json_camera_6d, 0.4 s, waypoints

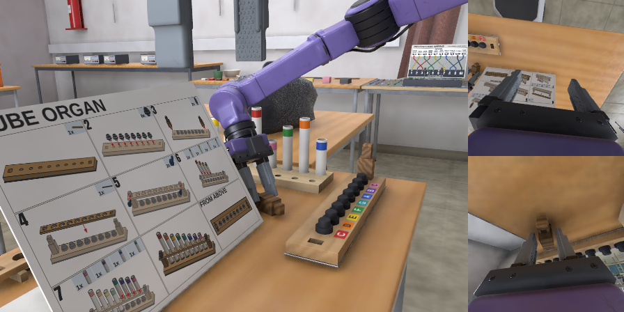R 58 80 827, 32 93 -16, 81 -18 57, 39. L -14 -87 327, 3 96 27, -56 24 -80, 94. Base. Camera 330, -2 -96 -27
{"right": {"position": [0.058, 0.080, 0.827], "rotation": [-0.500, 0.312, 0.808, 0.806, -0.176, 0.566], "gripper": 0.039}, "left": {"position": [-0.014, -0.087, 0.327], "rotation": [0.831, 0.126, -0.542, -0.556, 0.237, -0.797], "gripper": 0.094}, "base": [0.000, 0.000, 0.000]}

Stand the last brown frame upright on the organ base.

{"right": {"position": [0.061, 0.087, 0.827], "rotation": [-0.501, 0.311, 0.808, 0.805, -0.174, 0.566], "gripper": 0.039}, "left": {"position": [-0.014, -0.087, 0.327], "rotation": [0.831, 0.126, -0.542, -0.556, 0.237, -0.797], "gripper": 0.094}, "base": [0.000, 0.000, 0.001]}
